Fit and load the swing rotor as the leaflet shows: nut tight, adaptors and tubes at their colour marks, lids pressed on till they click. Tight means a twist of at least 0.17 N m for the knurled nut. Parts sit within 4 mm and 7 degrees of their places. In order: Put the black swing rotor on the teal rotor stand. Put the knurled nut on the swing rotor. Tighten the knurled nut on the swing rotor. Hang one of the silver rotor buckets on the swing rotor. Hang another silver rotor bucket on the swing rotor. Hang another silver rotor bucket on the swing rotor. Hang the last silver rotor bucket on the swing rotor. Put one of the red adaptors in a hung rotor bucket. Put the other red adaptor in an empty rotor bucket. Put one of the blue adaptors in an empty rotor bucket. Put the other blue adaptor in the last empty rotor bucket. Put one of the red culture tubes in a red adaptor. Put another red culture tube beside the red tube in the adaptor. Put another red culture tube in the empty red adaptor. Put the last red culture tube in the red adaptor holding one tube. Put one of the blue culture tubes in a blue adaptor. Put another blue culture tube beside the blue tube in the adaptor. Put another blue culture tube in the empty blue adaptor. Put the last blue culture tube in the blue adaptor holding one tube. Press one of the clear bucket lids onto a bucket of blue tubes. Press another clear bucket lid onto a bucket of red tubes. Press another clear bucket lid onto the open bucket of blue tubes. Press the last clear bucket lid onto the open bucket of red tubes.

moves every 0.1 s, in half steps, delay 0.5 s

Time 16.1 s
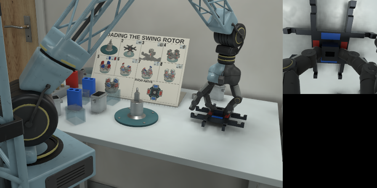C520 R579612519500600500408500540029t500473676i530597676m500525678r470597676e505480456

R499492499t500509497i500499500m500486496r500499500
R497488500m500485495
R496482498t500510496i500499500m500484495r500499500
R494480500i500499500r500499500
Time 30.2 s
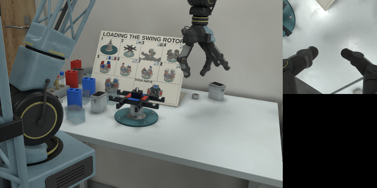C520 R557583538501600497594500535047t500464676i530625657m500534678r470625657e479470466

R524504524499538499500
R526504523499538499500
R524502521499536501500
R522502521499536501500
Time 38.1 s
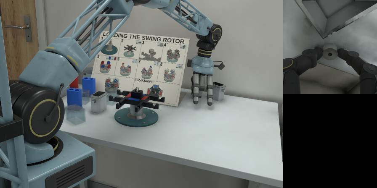C520 R567622579489599499507500400027t500474676i530616664m500525678r470616664e494509510

R507472496i500492504m500491497r500492504
R512462495
R515450492500498500500
R519442485500494500500i500496502r500496502
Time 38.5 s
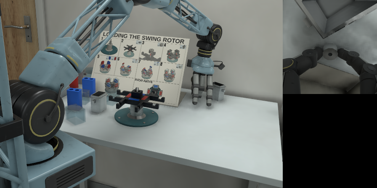C520 R567622579489599499507500400027t500475676i530607670m500525678r470607670e494508509

R520434474500484500500
R520434463500474500500
R518434457500466500500
R515442454499462501500
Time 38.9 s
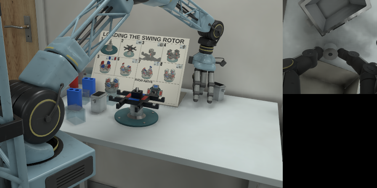C520 R569616578490599499508500400027t500475676i530598675m500525678r470598675e494506508

R515448454499462501500
R511452455500462500500
R501458459500462500500
R491466463499462501500
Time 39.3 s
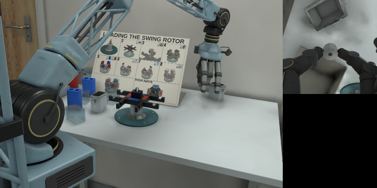C520 R573602572490599498522500402026t500475676i530595676m500525678r470595676e494500501

R482476468499462501500
R475482466500462500500
R466486469500462500500
R460490474500462500500
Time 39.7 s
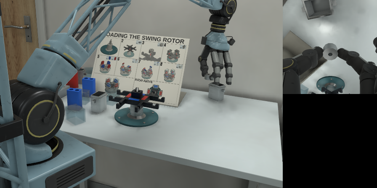C520 R576591562491600495549500413026t500475676i530595676m500525678r470595676e494493494

R459492475499462501500
R457492474499462501500
R460494474499464499500
R460494474500464500500
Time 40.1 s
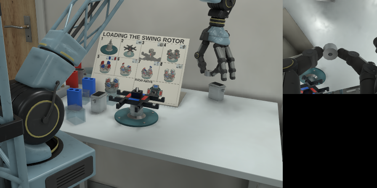C520 R571586555493600493572500431026t500475676i530595676m500525678r470595676e489486488

R460492474499462501500
R462492473499462501500
R462494473500462500500
R462492473500462500500
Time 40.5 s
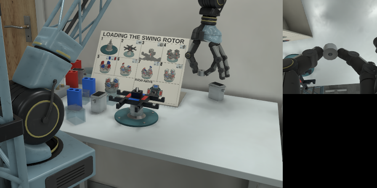C520 R562585549495599491589500454026t500475676i530595676m500525678r470595676e483479481

R462492473500462500500
R459492475500462500500
R459492475499462501500
R460492474499462501500
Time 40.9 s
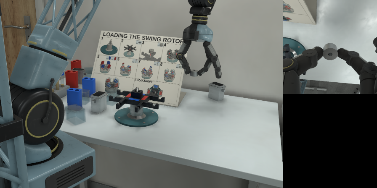C520 R554584544498599490598500481026t500475676i530595676m500525678r470595676e477472474

R462492475499462501500
R459492475500464500500
R457492477500464500500
R456494475499462501500
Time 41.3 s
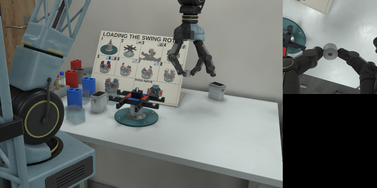C520 R545582538501599490599500510026t500475676i530595676m500525678r470595676e471467467

R453496478499462501500
R446498482500462500500
R441498483500462500500
R440500487500462500500
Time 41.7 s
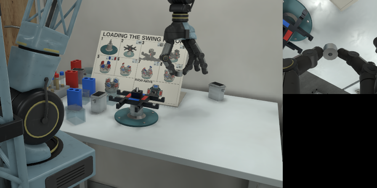C520 R537581533504599491593500538026t500475676i530595676m500525678r470595676e464462459

R438502491499464501500
R439502493499464501500
R442504493500466500500
R448506490501470501500
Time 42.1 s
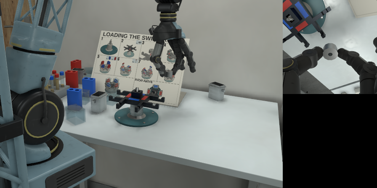C520 R526580528507599492578500563026t500475676i530595676m500525678r470595676e457459451

R452506492500474503500
R458508492499476501500
R466514493500480500500
R473520494500484500500
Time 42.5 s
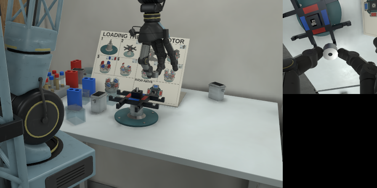C520 R513581526509599494557500582026t500475676i530595676m500525678r470595676e450456445

R485524498
R494526500
R500520500
R503514500
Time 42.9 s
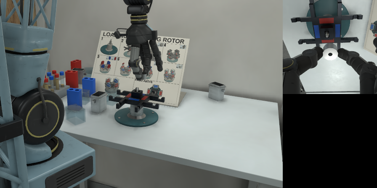C520 R503583524510599496540500592026t500475676i530595676m500525678r470595676e446455441

hold
hold
hold
hold
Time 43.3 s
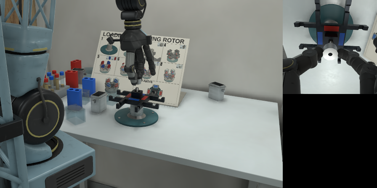C520 R500588524510599496535500594026t500475676i530595676m500525678r470595676e447456442

R500502500503498500500
R500504500
R500504500503500497500
R500504500
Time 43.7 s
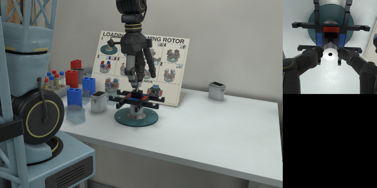C520 R500589524510599496536500593026t500475676i530595676m500525678r470595676e447456443

R499504501
R500504500
R500506500
R500504500
R500504500
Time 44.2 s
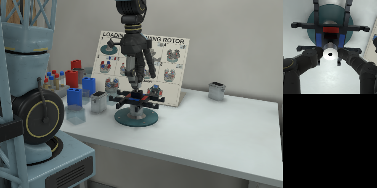C520 R500590524511599498535498594026t500475676i530595676m500525678r470595676e447456442

R500506500
R500506500
R500504500
R499504499
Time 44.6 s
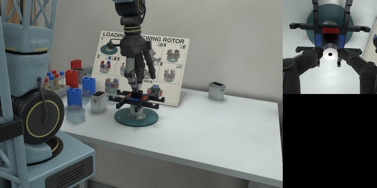C520 R500592524511599498535498594026t500475676i530595676m500525678r470595676e447456443

R499504499
R499504499
R500498500
hold
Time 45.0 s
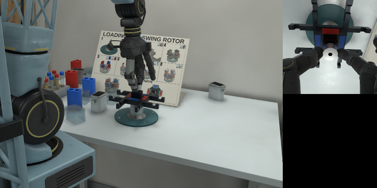C520 R500593524511599498535498594026t500475676i530595676m500525678r470595676e448456444

hold
hold
hold
hold
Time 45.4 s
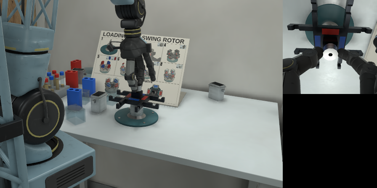C520 R501593524511599498535498594026t500475675i530595676m500525678r470595676e448456444

R499498499501500501500t500504499m500492498
R500500500501500504500t500501499m500497499
R500500500502500509500t500499500m500501500
R500500500501500510500
R500500500501500510500t500499500m500501500
R503500500502500509500t500499500m500501500
R503500500501500507500t500497500m500502500
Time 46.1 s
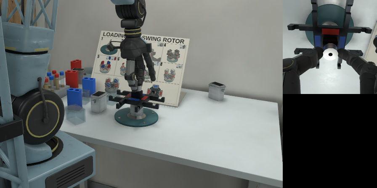C520 R501593524510600499535498594027t500475675i530595676m500525678r470595676e448456444

R501500499500500506500t500496500m500503500
Rt500496500i500505497r500505497
Rt500497500i500517491r500517491
Ri500523486r500523486
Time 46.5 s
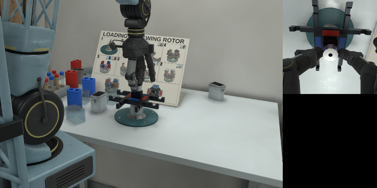C520 R501594524503600500535499594030t500473676i530595676m500527678r470595676e450456444

Rt500499500
Rt500501500i500516488m500498500r500516488
Rt500504500m500494500
hold
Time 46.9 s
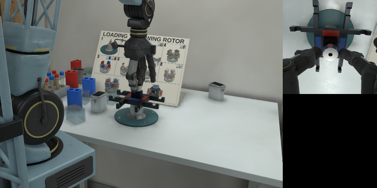C520 R501594524500600500535500594037t500470676i530600674m500529678r470600674e450457445

Rt500504500m500494500
Rt500504500m500499499
Rt500504500m500500499
Rt500504500
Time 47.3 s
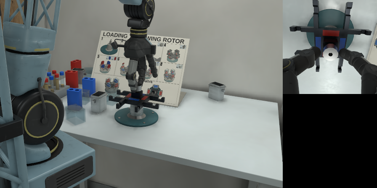C520 R501594524500600500535500594035t500470676i530622659m500528678r470622659e450457445

Rt500501500i500499501m500494499r500499501
R500500500t500504498i500496504m500489497r500496504
Ri500493506m500488497r500493506
Ri500491507r500491507
Ri500490508r500490508
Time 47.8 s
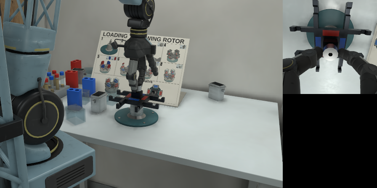C520 R501594524500600500535500594028t500475676i530624657m500527678r470625657e450457445

Ri500493505r500493505
Ri500497502r500497502
Ri500498501r500498501
Ri500497502r500497502
Ri500496502r500496502
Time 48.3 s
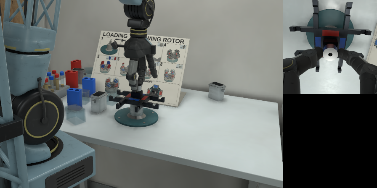C520 R501594524500600500535500594027t500475675i530612667m500525678r470612667e450457445

hold
R500500500
Ri500495502r500495502
Ri500494503r500494503
hold
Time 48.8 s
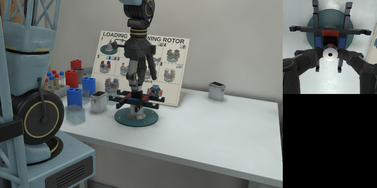C520 R501594524500600500535500594027t500475675i530606671m500525678r470606671e450457445

Ri500494503r500494503
hold
hold
hold
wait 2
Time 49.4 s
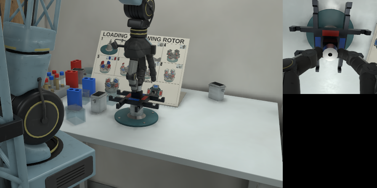C520 R501594524500600500535500594027t500474675i530599674m500524678r470599674e451457445

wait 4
R500500500500508500500
R500500500500520500500
R500500500500528500500
R499500499500530500500
R499500499500530500500
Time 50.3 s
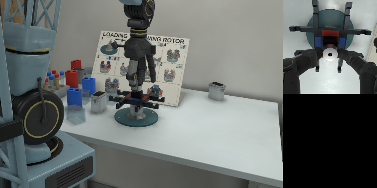C520 R501594524500600500535500594027t500474675i530596676m500524678r470596676e451457445

R500500500500530500500
R500500500500530500500
R500500500500532500500
R499500499500532500500
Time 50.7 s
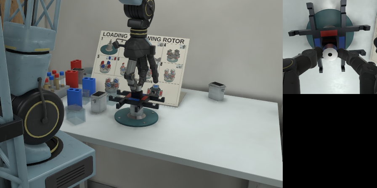C520 R501594524500600500552500586027t500474675i530596676m500524678r470596676e450457445

R500500500500530500500
R500500500500530500500
R500500500500530500500
R501500499500530500500
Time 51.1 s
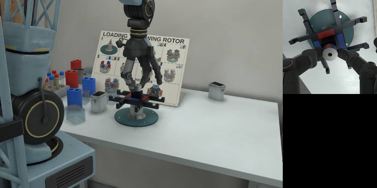C520 R501594524500600500570500571027t500474675i530596676m500524678r470596676e450457445

R501500499500530500500
R499500499500530500500
R499500499500532500500
R500500500500532500500
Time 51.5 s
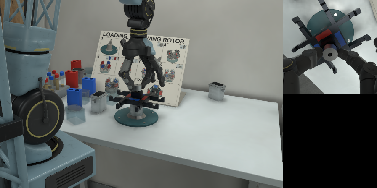C520 R501594524500600500585500553027t500474675i530596676m500524678r470596676e450457446

R500500500500530500500
R500500500500522500500
R500500500500512500500
hold
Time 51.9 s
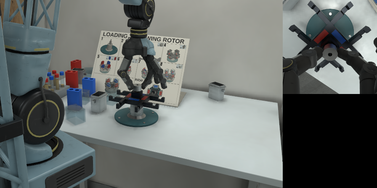C520 R501594524500600500595500532027t500474675i530596676m500524678r470596676e450457446

hold
R500500500500504500500
R500500500500530500500
R500500500500556500500
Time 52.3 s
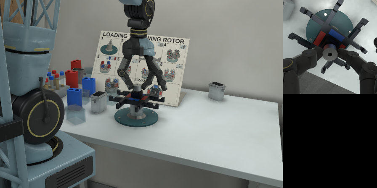C520 R501594524500600500599500516027t500474675i530596676m500524678r470596676e450457446

R500500500500570500500
R501500499500572500500
R501500499500572500500
R500500500500572500500
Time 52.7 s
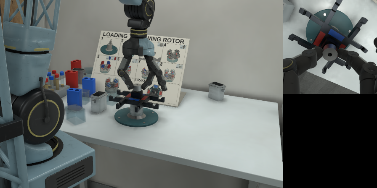C520 R501594524500600500600500507027t500474675i530596676m500524678r470596676e450457446

R500500500500572500500
R500500500500572500500
R500500500501572499500
R500500500501572499500
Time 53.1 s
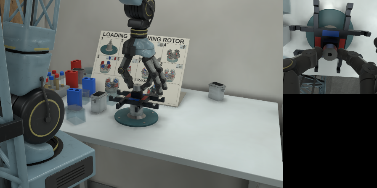C520 R501594524500600500589500455026t500474675i530596676m500524678r470596676e449457446

R500498500500572500500
R500500500500572500500
R500500500500564500500
R501498499500536500500
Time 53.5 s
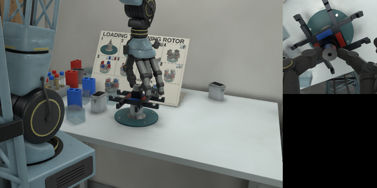C520 R501594524500600500553500415027t500474675i530596676m500524678r470596676e449457447

R500500500
R500500500500500500500
hold
Rt500504499m500494498
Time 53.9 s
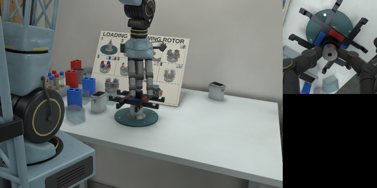C520 R501594524500600500504500400027t500474675i530596676m500524678r470596676e448457447

Rt500501500m500499500
Rt500499500m500501500
hold
Rt500499500m500501500
Rt500499500
Rt500496500m500504500
Rt500495500
